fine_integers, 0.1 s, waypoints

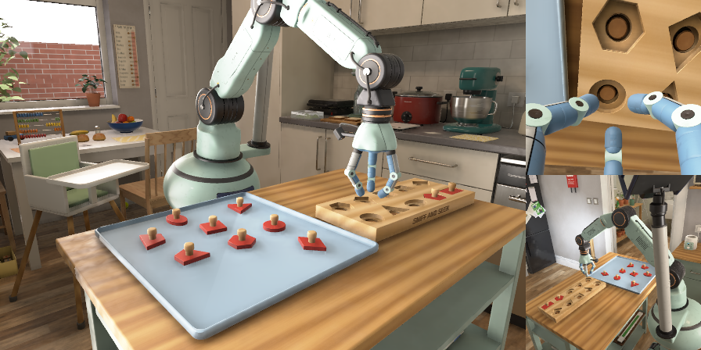R 546 36 977, 0 1 -100, 38 92 1, 33, tips 0 -24 146, 21 12 147, -21 12 147. Base. Camera 1022 -637 1224, -76 59 -26, 61 79 0
54587,3572,97738,-6152,-30802,-108,3299,0,-2436,14639,2109,1227,14656,-2136,1244,14663,0,0,0

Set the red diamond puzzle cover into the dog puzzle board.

53772,-3739,97717,-7019,-30606,-55,3305,0,-2547,14589,2095,1229,14660,-2142,1255,14658,22,-7,-5
